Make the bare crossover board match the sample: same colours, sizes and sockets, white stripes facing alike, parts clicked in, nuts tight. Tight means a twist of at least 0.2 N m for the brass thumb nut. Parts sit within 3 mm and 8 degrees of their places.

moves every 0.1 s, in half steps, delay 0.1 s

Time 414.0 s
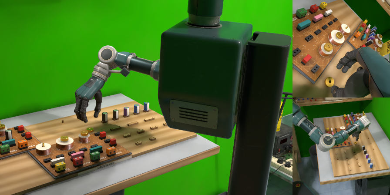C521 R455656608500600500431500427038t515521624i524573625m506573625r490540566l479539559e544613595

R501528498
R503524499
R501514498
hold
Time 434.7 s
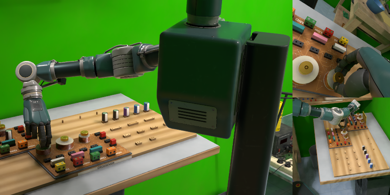C521 R423660562500600500532500405018t514529624i525562626m506562625r490540561l479539555e491598583

R501500496500612500500t503518495i498491497m500493498r500501497l500500498
R501500496499610502500t504520494i498490497m500492497l500501498
R501498498499606502500r500501498
R501500498499600502500r500501498l500501499
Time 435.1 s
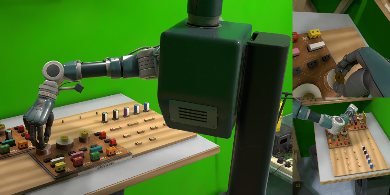C521 R424660562500600501456501410017t514529624i525561625m506562625r490541558l479540553e511602594

R501500496499594502500l500501499e554518509
R502500494500594500500e547554484
R499500496500598500500e538586455
R501500496502604501500e522588444
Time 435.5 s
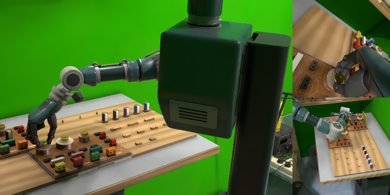C521 R423660562500600500409500458017t513530624i525561626m507563625r490542556l478541551e523606597

R501502498502610501500
R501502498503614499500
R501502498503614499500
R501502498503616499500t506519494i497490496r500501499l500501500
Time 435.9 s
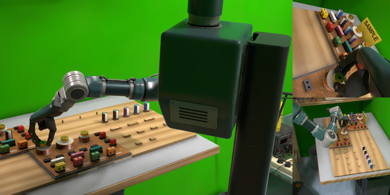C521 R423660562500600499405500532017t513530624i525561626m507563625r490542556l478541551e524622585

R501500498503616499500
R501500496503612499500
R501500496503592497500
R501500496503566497500e447502449
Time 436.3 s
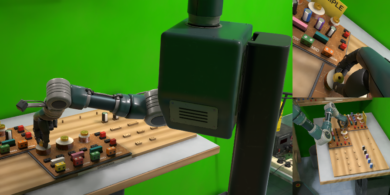C521 R423660562499600499457500590017t514529624i524561625m507562625r490543556l478542551e512631567

R501500496501536496500
R501500496501514498500
hold
hold
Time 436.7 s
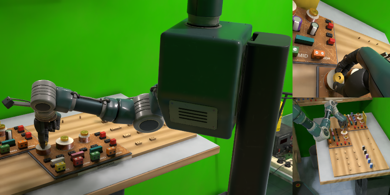C521 R423660562499600500486500599017t514530624i524561625m507562625r490543556l478542551e505631560

R501498496501494498500t503514496i499493498m499495498
R501498496501486498500t501504499i500498499m500498499
R501498496501468498500t500499500i500501500m500501500
R501498496500448500500t500498500m501501500
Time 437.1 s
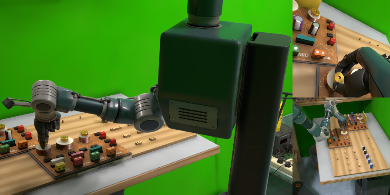C521 R423660562500600500482500598018t515529624i524562626m506563625r490543556l478542551e506631561

R501500498500420500500t500498500i499501500m500502500e556486567
R501500498500398500500t500498500i500502500m500502500
R503500499500386500500t500494500i500507500m500506500r500499502l500499501
R503498499500384500500t500493500i500508500m500506500r500499504l501498503
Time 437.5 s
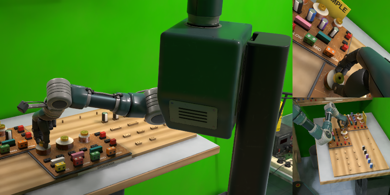C521 R423660562501600501435500576023t515527625i524564626m507565625r490543556l478542551e516629573

R501496498499382502500t500496500i500506500m500505500r500498507l501498506e547438583
R501496498497384501500l500499503
R500498500497394501500r500499503l500500502
R501498498497402501500r500500502l500500502e490438543
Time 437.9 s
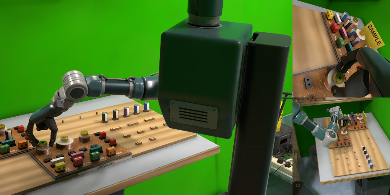C521 R424660562501600501400501504035t515521625i524572626m507572625r490541562l478540556e525617589

R501498498498406499500r500500502e471432537
R499498502498408499500e456438526
R499498502498406499500r500500502l500500502
R500498500500400500500
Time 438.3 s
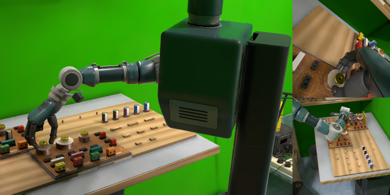C521 R424660562500600501420501440035t515521625i524572626m507572625r490540564l478540558e520605596

R501496496498392499500
R501498496498386499500r500500501l501499501
R502498494498386499500
R502498494501404498500e407470451
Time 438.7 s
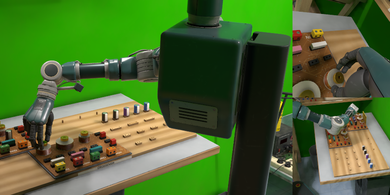C521 R423660562500600500481500402035t515521625i524572626m507572625r490540566l478540559e505603590

R503496497501428498500
R504496501503458499500
hold
R503498499
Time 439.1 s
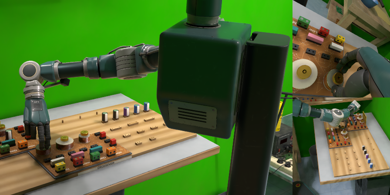C521 R423660562499600500534500406035t515521625i524572626m507572625r490540566l479539560e491599583

hold
Rt500503500i500497500m500498500
R501500496500504500500t500506500i500494500m500495500
R501500496500506500500i500494500m500495500
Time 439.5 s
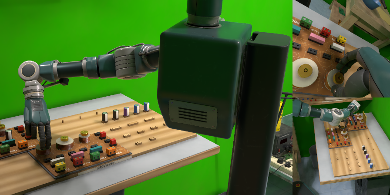C521 R424660562500600500535500406035t515522625i524572626m507571625r490540566l479539560e491598583

R503500497500508500500t500505500i500494500m500495500
R503498499500506500500t500505500i500494500m500495500
R503498499500506500500t500499500i500494500m500495500
Rt500499500i500493500m500495500
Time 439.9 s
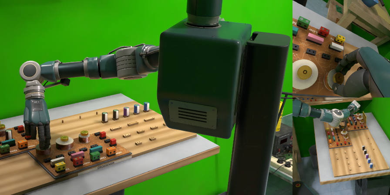C521 R424660562500600500530500405022t515527625i524564626m507565625r490540566l479539560e492599583

R501500496500506500500t501504499i499497499m500499499
R501500498500510500500t501513497i499496498m500497498r500500498l500500498
R502500501500522500500t502520494i498493497m499494497r500500497l500500497
R501498498500538500500l501500497e531502523
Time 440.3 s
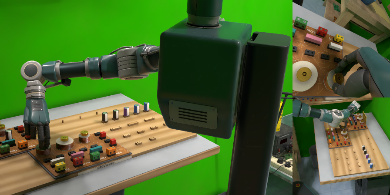C521 R424660562500600500526500403020t514528625i524561626m507563625r490540566l479539559e493599584

R501498496502558501500t503517495i498491497m499493497r500500497l501501497
R501498496501576503500m500492497r500500497
R501498496499592502500i498490497l500500498
R501498496499600502500t503517495r500500497l500500498
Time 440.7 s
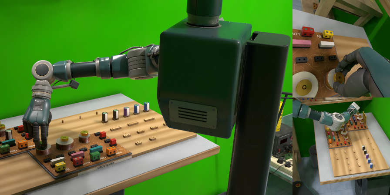C521 R424660562500600501488501401018t514529624i524562626m506562625r490540562l479540556e503601590

R501498498500600500500t503519494l500500498
R501498496499596502500r500500497l500501498
R501498496499594502500l500501498e554522507
R500498494499594502500r499501498e549558480
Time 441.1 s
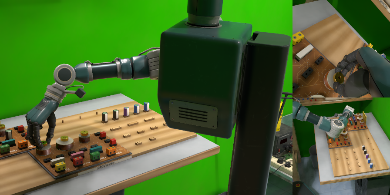C521 R424660562500600501427501431018t514529624i524562626m506563625r491540559l479540553e518602597

R499500496500598500500e538586455
R501500496500602500500l500501499
R501500498502604501500r500501499
R501500498503604499500
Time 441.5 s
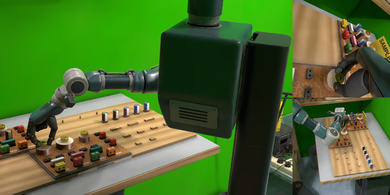C521 R424660562500600499400500493017t514530624i524561626m506563625r490541557l479541552e526615591

R501500498501606498500
R501500498501606498500i498490496r500502499
R501500498503606499500
R501500498503606499500
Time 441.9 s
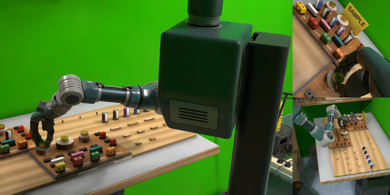C521 R423660562499600499421500561017t514530624i524561626m506563625r490542556l478542551e520626578

R503500499503596499500
R503498499501580498500
R503498499501554496500
R503498497501526496500
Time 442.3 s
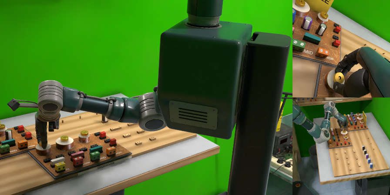C521 R423660562498600500475500597017t514529624i524561625m506563625r490543556l478542551e508632563

hold
hold
hold
hold
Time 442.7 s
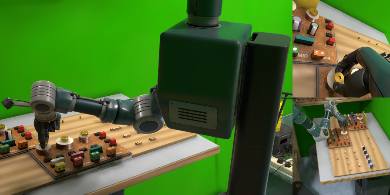C521 R423660562500600500486500599017t514530624i524562625m506563625r490543556l478542551e505632560

R501498498500494500500t502509498i499495499m500496499
R501498498500486500500t499500500i500499500m500499500
R501498498500468500500t500499500i500501500m500501500
R501498498500448500500t500499500i500502500m500502500e534492545
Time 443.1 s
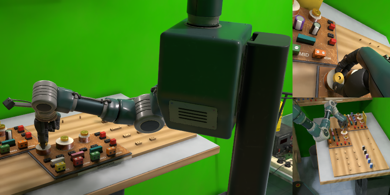C521 R423660562500600500480500598020t515528624i524562626m506563625r490543556l478542551e506632561

R501500498500420500500t500499500i500502500m500503500
R501500496500398500500t500498500i500503500m500503500
R503500497500386500500t499493500i500508500m500507500r500498504l500499503e570462590
R501498496500382500500t500494500r500499503
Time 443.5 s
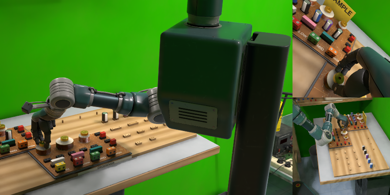C521 R423660562500600501428500570025t515526625i524565626m506566625r490543556l478542551e516629572

R501498496498382499500t500497500r500498507l501498506
R499498496497384501500r500500504
R501496496497392501500r500500504l500500503e511434558
R501496498497402501500r500500502l500500502e491436546
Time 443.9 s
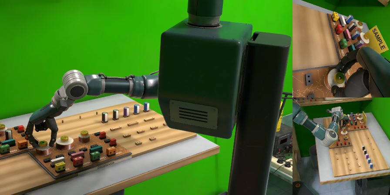C521 R423660562501600501400501495035t515521625i524572626m506572625r490541563l479539557e525618588

R501498498497406501500r500500502l500500502e473434538
R501498498497406501500e458440526
R500496500497406501500r500499501
R500496500498400499500r500499501
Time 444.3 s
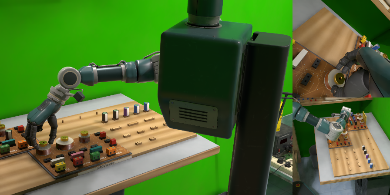C521 R424660562500600501425501434035t515522625i524572626m506572625r490541565l479540559e520605596

R499498496498392499500
R500498494500388500500
R502498494500386500500r500500501
R503496497501404498500e405470450
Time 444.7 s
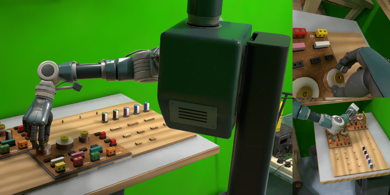C521 R423660562499600500491500400035t515522625i524572626m506572625r490540565l479540559e505603590

R503496499501426498500
R503496499501458498500
hold
hold
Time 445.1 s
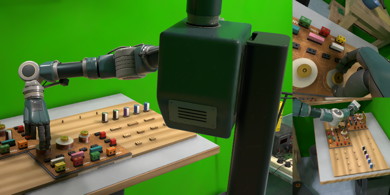C521 R423660562499600500535500406035t515522625i524572626m506572625r490540566l479540559e491599582

hold
R501500496502504501500t500503500i500496500m500498500
R501500496502508501500t500506500i500494500m500495500
R503498499500508500500i500493500m500495500
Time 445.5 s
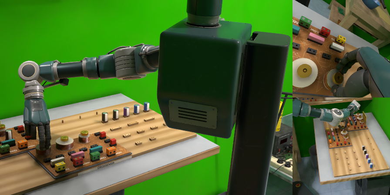C521 R423660562499600500533500406032t515523625i524570626m506571625r490540566l479540559e491599582

R503498499500506500500t500505500i500493500m500495500
R503498499500504500500t500505500i500493500m500495500
R503500497500506500500t501500500i500493500m500495500
R501498496500508500500i500498500m500495500
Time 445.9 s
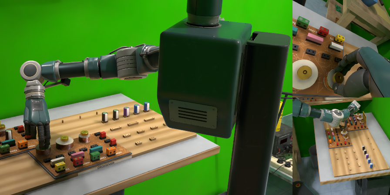C521 R424660562500600500529500404021t515528625i524563626m506564626r490540566l479540559e492599583

R501498496500510500500i499499499m500494500
R501498498500522500500t500505499i499495498m500499499e515498513
R501500498500538500500t501513497i499491498m500497498r500500498l500500499
R503500499500560500500t501517496i499490498m500495497r500500497l500500497
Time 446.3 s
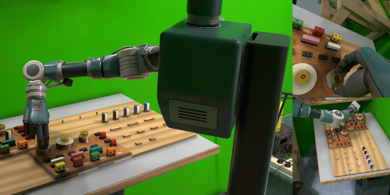C521 R423660562500600500517500402020t515526625i524561626m506562626r490540566l479540559e494599585

R503500499500580500500t502516496i498490497m500493497l501500497
R503500499502598501500t503517495r500500497
R503500499502606501500t504519494i497489496m499492496r500500497l501501498e589504544
R503500499499604502500t505520494m499491496l500500498
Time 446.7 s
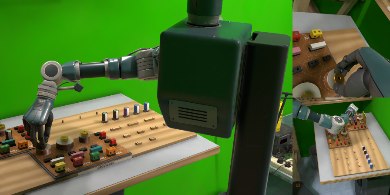C521 R423660562501600501460501409017t513528624i525560626m507562625r490540563l479540556e508602592

R503500499499598502500t505519494i497488496r500500497l500500498
R503500497499594502500r500500497l500500498e554528503
R501500496501592503500e548566476
R503500497502594501500r500501497l500501498e537592451
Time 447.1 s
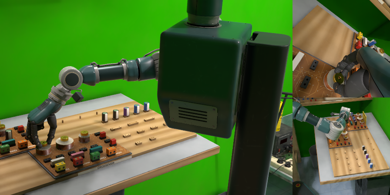C521 R423660562500600500411500455017t514529624i524560626m506562625r491540559l479540553e521603597

R503500497502602501500
R503502497502610501500
R503502497502616501500t505518495i498487495r499501499l500501499
R503500497501620498500
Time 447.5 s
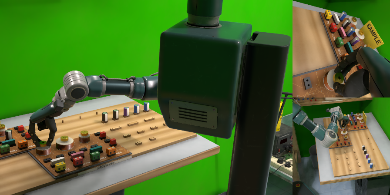C521 R423660562499600500403499526017t514529624i524561626m506562625r491541557l479541552e526619588

R503500497501620498500
R501500496503620499500r500502499
R501500496503604499500
R503498497503580497500
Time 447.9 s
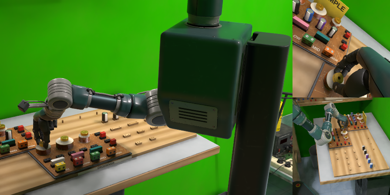C521 R423660563499600500454500589017t515529624i525560626m506561625r490543556l478542551e515630570

R503498497501548496500
R503498497501522498500m500492497
Rt503516495i497489496m500493497
Rt503514496i497490497m500495498
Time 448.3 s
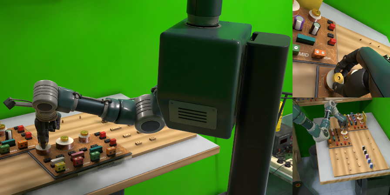C521 R424660563499600500482500598017t515529624i525560626m506561625r490543556l478542551e507632561

Rt502512497i497491497
R502500494501496498500t501506499i499496499m500498499
R502500494501490498500t499500500i501500500m500499500
R501498496500474500500t500499500i501500500m500501500
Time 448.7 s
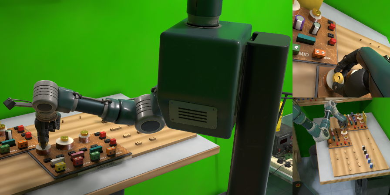C521 R424660563500600500480500598018t515528625i525561626m506562625r490543556l478542551e507632561

R501500496500454500500t500498500i500501500m500501500e531492542
R501500496500428500500t500497500i499501500m500502500
R501500496500402500500t500496500i499503499m500504500
R501498496500388500500t500493500i499511499m500509500r500498504l501498502
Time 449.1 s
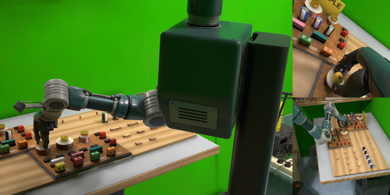C521 R424660562500600501445500583023t515526625i526564627m506564626r490543556l478542551e512630568

R501498496500384500500t500496499i499511498r500499503l501497503e561448589
R501498498498384499500t500498500i499507500m500505500r500498507l500498505
R500496500497386501500t500501500i499500500m500501500r500499504l500499504
R501496498497392501500
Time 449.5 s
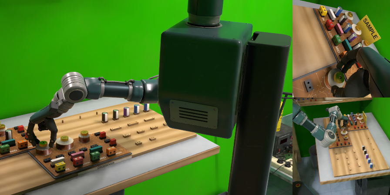C521 R424660562501600501401501516037t515521624i524574625m506572625r490541561l478539555e524621585

R501496498497400501500r500500502l500500502e493436548
R499498497497404501500r500500502e472430541
R499498502497406501500l501500502e457438528
R499496502497404501500r500500502l501500502
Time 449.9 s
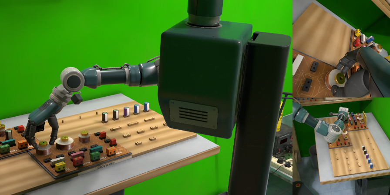C521 R424660562500600501415501448035t515522624i524572625m506572625r490541564l478539558e523608595

R500496500500396500500
R501498496500388500500
R501498496498384499500r500499501
R501498496499384497500
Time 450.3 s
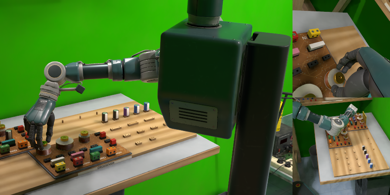C521 R424661562499600501472501404035t515522624i524572625m506572625r490541565l479539559e510604593

R501496496501398498500e400466446
R501496496501420498500
R503494499501452498500
R503498497501480498500
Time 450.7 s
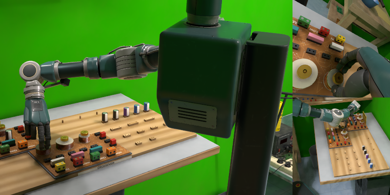C521 R423660562499600499537500407035t515522624i524572625m506572625r490540566l479539559e492599583

R503498499
hold
Rt500501500i500499500m500499500
R501498496502502501500t500505500i500495500m500495500
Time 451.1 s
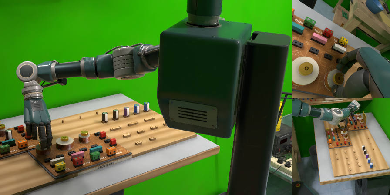C521 R424660562500600500540500408035t515522624i524572625m506572625r490540566l479539559e489598581

R501500498502506501500i500495500
R503500499500508500500t500505500i500495500m500495500
R503500499500508500500t500504500i500495500m500495500
R501498498500506500500t500504500i500495500m500495500
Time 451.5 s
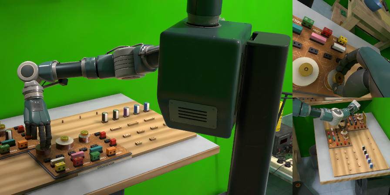C521 R424660562500600500537500407025t515527625i524566625m506566625r490540566l479539559e490598582

R501498496500504500500t500499500i500495500m500495500
R503500497500506500500i500494500m500499500
R503500499500508500500t500507498i499497499m500497498r500500499
R503500499500520500500t501516496i499496498m500495497r500500497l500500498
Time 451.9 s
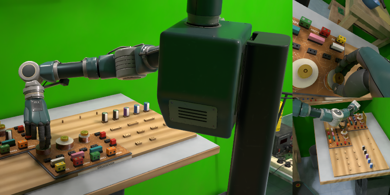C521 R424660562500600500533500406021t515526625i524561626m506563626r490540566l479539559e491599582

R501500498500534500500t502520494i498494497m500492496
R503498499500554500500t502517495m500493497r500500497l501500497e546508534
R501498496502572501500m500492497r500500497l501501497
R501498496502588501500t502517495i499492497r500500497
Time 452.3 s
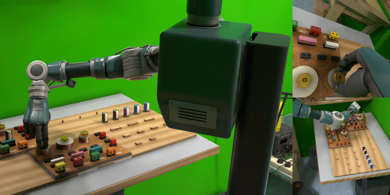C521 R424660563500600500504500400018t514530624i524562625m506563625r490540563l479539557e497600586

R501498498499600502500t503518495m500491497r500500497l500500498
R501498498499602502500r500500497l500500498
R501498498499598502500l500500498e569494533
R501498496499596502500m499490496r500501497l500501498e559504519
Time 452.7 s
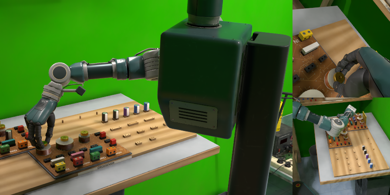C521 R424660562501600500440501420018t515530624i524562625m507563625r491540559l479540554e513603595

R501498496499594502500e552540494
R500498494499596502500e545580464
R499500496502600501500r499501499l500501499e529588449
R501500498502604501500
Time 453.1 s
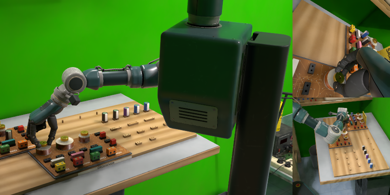C521 R424660562500600500403500475017t515530624i524562625m506563625r491541557l479541552e525610595

R501498498500606500500
R501498498500606500500r500502499l500501499
R501498498503606499500
R501498498503608499500
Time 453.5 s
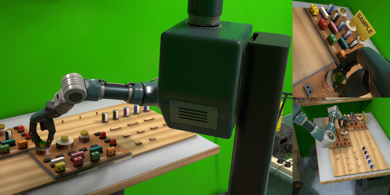C521 R424660562499600499411500546017t515530624i524562625m506563625r490542556l478542551e524623583

R501498498503608499500
R503498499501600498500
R503498499501582498500
R503498499501558498500
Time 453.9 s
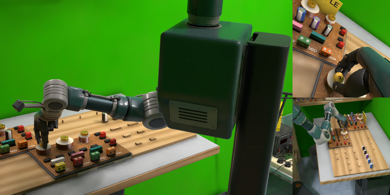C521 R423660562499600499463500593017t515530624i524562625m506562625r490543556l478542551e512631567

R503498499503532499500
hold
hold
R501498498501494498500t502516495i498493498m500493497
